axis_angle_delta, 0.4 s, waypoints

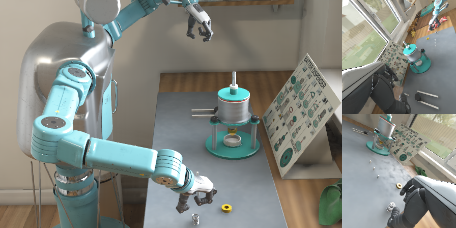R 456 -482 64, -9 15 -98, 87 50 0, 23, tips 16 21 106, 17 73 107, 6 43 74. L 482 210 303, -3 -3 -100, -76 66 0, 25, tips 17 -19 107, 16 -74 108, 6 -44 74. Base. Camera 448 -1522 865, -4 89 -45, 100 3 -3

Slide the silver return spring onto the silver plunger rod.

right position: 0.0 0.0 0.0; rotation: -0.97 -0.13 -0.23 0.1; gripper: 2.0; thumb: 0.1 0.2 0.0; index: 0.0 -0.2 0.0; middle: 0.0 0.0 0.0
left position: -3.3 8.0 -3.3; rotation: 0.72 -0.63 0.30 2.5; gripper: 2.5; thumb: 0.0 0.0 0.0; index: 0.0 0.0 0.0; middle: 0.0 0.0 0.0
base: 0.0 0.0 0.0
